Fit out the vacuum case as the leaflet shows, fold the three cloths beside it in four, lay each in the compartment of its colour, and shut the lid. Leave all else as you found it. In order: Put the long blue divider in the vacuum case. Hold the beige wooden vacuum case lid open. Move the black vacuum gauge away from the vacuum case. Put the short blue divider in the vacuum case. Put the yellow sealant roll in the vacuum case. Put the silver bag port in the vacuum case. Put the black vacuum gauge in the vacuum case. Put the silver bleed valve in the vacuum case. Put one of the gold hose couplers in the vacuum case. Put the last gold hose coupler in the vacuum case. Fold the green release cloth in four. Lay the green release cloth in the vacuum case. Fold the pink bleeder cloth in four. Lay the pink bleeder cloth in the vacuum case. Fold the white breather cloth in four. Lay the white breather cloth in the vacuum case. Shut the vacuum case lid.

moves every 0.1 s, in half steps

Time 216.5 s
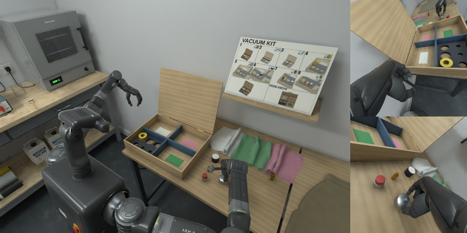C537 R550713404500600500502500600018t515523625i515569626m506543575r490541565l478539559e531664304 L418681531498599483400499502032t515477624i521430625m504430625r488430621l473428609e368653474

Rt500504499i500493499m500500499
Rt500501500i500498500
Rt500505500i500495500m500501500
Rt500504500i500496500
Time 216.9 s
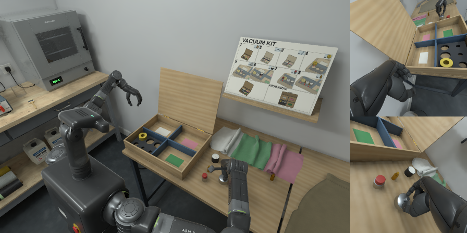C537 R550713404500600500502500600012t515527625i516565626m506543574r490541565l478539559e531664304 L418681531498599483400499502032t515477624i521430625m504430625r488430621l473428609e368653474

Rt500505500
Rt500505500i500495500
Ri500496500
Rt500505500i500496500
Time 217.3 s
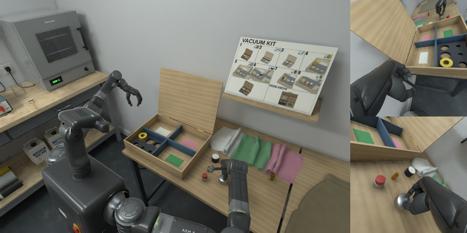C537 R550713403500600500502500600004t515532625i516559625m506544574r490541565l478539559e531664304 L418681531498599483400499502032t515477624i521430625m504430625r488430621l473428609e368653474

Rt500505500i501495500
Rt500500499i501495500
Rt500505498i500496498
Rt501510496i501492496m500500497r500500498l501501498
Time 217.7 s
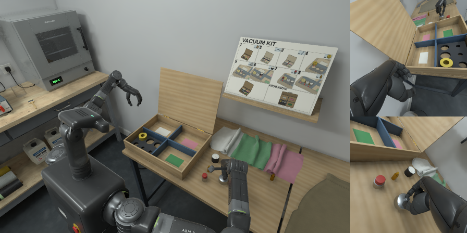C537 R550713403500600500502500600002t515533624i516556625m506544574r490541565l478539559e531664304 L418681531498599483400499502032t515477624i521430625m504430625r488430621l473428609e368653474

Rt502516495i502489495r500500497
Rt501514496m500500497l501500497
Rm500500497r500500497l501500498
R498494498m500500497r500500497l500500498
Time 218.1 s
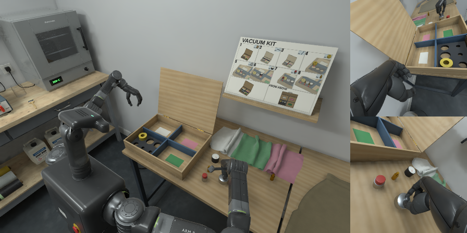C537 R550713403500600500502500600000t515535624i516557625m506544571r490541562l479539556e531664304 L418681531498599483400499502032t515477624i521430625m504430625r488430621l473428609e368653474

R498488498m500500497l500500498
R498480500m500500497r500501497l500500498e502490506
R498470500
R498464500m500500497r500501497l500501498
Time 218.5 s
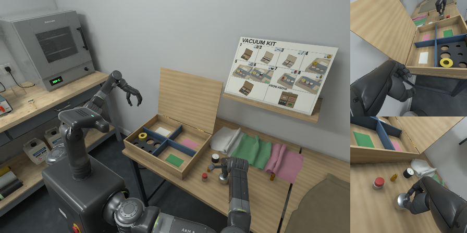C537 R550709404500600500502500600000t515535624i517557625m506544567r490541559l479540554e531662304 L418681531498599483400499502032t515477624i521430625m504430625r488430621l473428609e368653474

R498474498
Rm500500497r500501498l500501498
hold
Rt502512497m500501497r500501499l500501499
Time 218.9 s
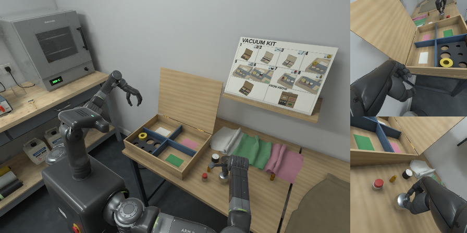C537 R549707403500600500502500600000t515535624i517557625m506545564r490542557l478541552e531662304 L418681531498599483400499502032t515477624i521430625m504430625r488430621l473428609e368653474

hold
R498484500
R494464504
R492448506
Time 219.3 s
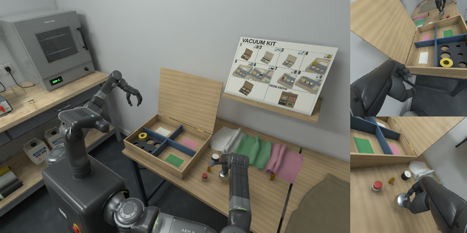C537 R549703404500600500502500600001t515535625i517557625m506546562r490543556l478541551e531661304 L418681531498599483400499502032t515477624i521430625m504430625r488430621l473428609e368653474

R490442504500498500500
R482446508
R470460518498498500500
R460468526
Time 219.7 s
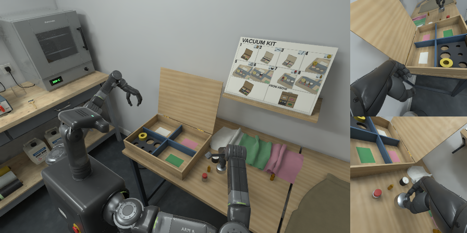C537 R545693407500600500501500600001t515535625i517557625m506546562r490543556l478541551e532659307 L418681531498599483400499502032t515477624i521430625m504430625r488430621l473428609e368653474

R458472528500498500500
R450476532500496500500e506486530
R440486538500496500500
R430494546
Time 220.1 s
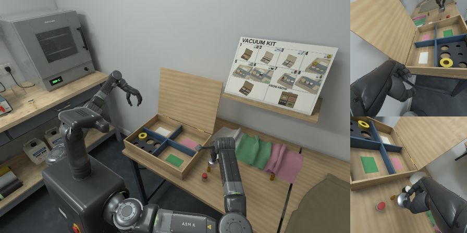C537 R536690413500600500499500600001t515535625i517557625m506546562r490543556l478541551e533657313 L418681531498599483400499502032t515477624i521430625m504430625r488430621l473428609e368653474

R426496550502496500500
R428496548
R430496546500496500500
R430498546e500486560
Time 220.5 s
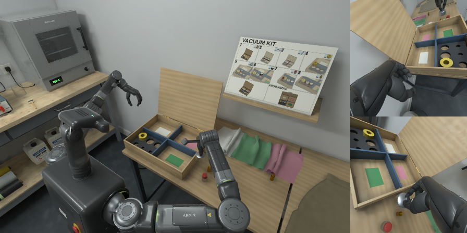C537 R519690425500600500496500600001t515535625i517557625m506546562r490543556l478541551e534656323 L418681531498599483400499502032t515477624i521430625m504430625r488430621l473428609e368653474

R428498548500496500500
R428498546
R430500546502498500500
R432498546502498500500t503512496r500501499
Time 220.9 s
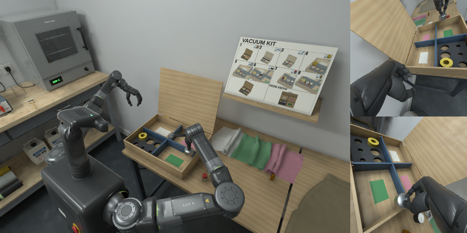C537 R505690436500600500494500600001t515535625i517557625m506546562r490543556l478541551e534654336 L418681532498599483400499502032t515477624i521430625m504430625r488430621l473428609e369653474

R432496546500496500500e488488568
R430496546500496500500e484486570
R430496548502496500500e480488570
R430496548
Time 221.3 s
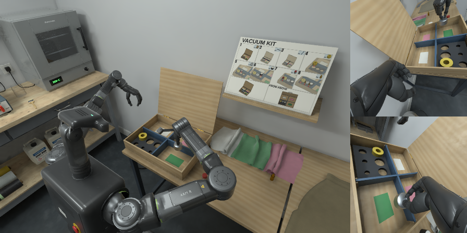C537 R490690446500600500491500600001t517535625i517557625m506546562r490543556l478542551e531652351 L417681532498599483400499502032t515477624i521430625m504430625r488430621l473428609e368653474

R432496546500498500500
R430496546500496500500
R430498546
R430498546502496500500e462494568
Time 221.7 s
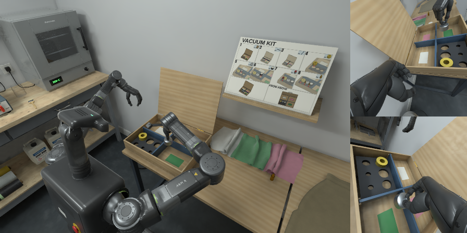C537 R476690457500600500489500599001t517535625i517557625m506546562r490543556l478542551e524651366 L417681532498599483400499502032t515477624i521430625m504430625r488430621l473428609e368653474

R430498544e458490566
R430496546502496500500e456492562
R430496546e450496564
R430496546500496500500t500512496e448498560
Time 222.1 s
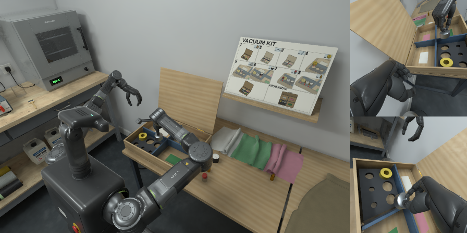C537 R461690467500600500487500599001t517535625i517557625m506546562r490543556l478542551e515649379 L417681532499599483400499502032t515477624i521430625m504430625r488430621l473428609e368653474

R430498544e444498558
R440502540502498502500e450498548
R454512530e460506538
R464518522502498500500
